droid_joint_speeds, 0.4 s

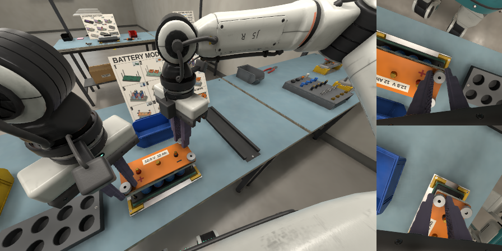R joints 114 27 -98 109 -69 86 -38, 383 -70 122, 1 0 -100, -88 -48 -1, 23. L joints 123 31 -100 129 -63 79 133, 286 88 121, 0 0 -100, -65 76 0, 24. Torso joints 305. Base. Camera 147 -22 426, 68 -20 -71, -28 -96 0

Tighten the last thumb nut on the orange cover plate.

[0.19, -0.03, -0.23, 0.00, 0.14, -0.17, 1.98, 0.91, -0.27, 0.03, 0.25, 0.00, -0.12, 0.20, -1.97, 0.90, 0.002, 0.000, 0.000, 0.000]
